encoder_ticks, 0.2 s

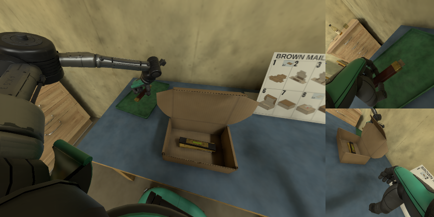R joints -14 60 38 115 107 -79 -48, 395 -347 969, 12 20 -97, 51 83 23, 71, tips 15 4 125, 21 90 125, 4 90 125, -12 91 121, -27 90 109. L joints 113 52 -121 98 67 -94 131, 521 355 887, 1 2 -100, -9 -100 -2, 9, tips 18 -31 106, 18 -65 108, 6 -45 63, -10 -42 57, -22 -41 51. Torso joints 233. Base. Head 25 40. Camera 136 35 1283, 60 32 -73, 41 -91 -6
1892,2726,2479,3361,3266,1145,1498,71,15,4,125,21,90,125,4,90,125,-12,91,121,-27,90,109,3337,2638,667,3164,2814,973,3544,9,18,-31,106,18,-65,108,6,-45,63,-10,-42,57,-22,-41,51,233,0,0,2048,2328,2503

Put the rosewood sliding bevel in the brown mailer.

1891,2726,2481,3362,3265,1145,1498,71,15,4,125,21,90,125,4,89,125,-12,90,121,-27,93,108,3402,2702,663,3348,2844,881,3630,0,19,-43,100,20,-52,101,6,-45,63,-10,-42,57,-22,-42,51,233,0,0,2048,2327,2503
